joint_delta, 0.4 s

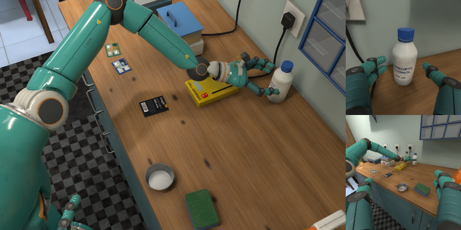R joints 72 44 -10 144 -102 61 -72, 358 32 258, 18 97 -17, 98 -19 -1, 126, tips 0 -75 146, 12 74 147, -12 74 147. L joints 59 111 -64 99 -17 -31 -137, 597 641 86, 90 37 -25, 38 -93 -1, 77, tips 0 49 146, 12 -45 147, -12 -45 147. Torso joints 380. Camera 542 -120 891, -19 54 -82, 94 33 0

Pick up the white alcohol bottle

R500500500500500500499500 L517443515423522533448487t500495500i500503500m500503500
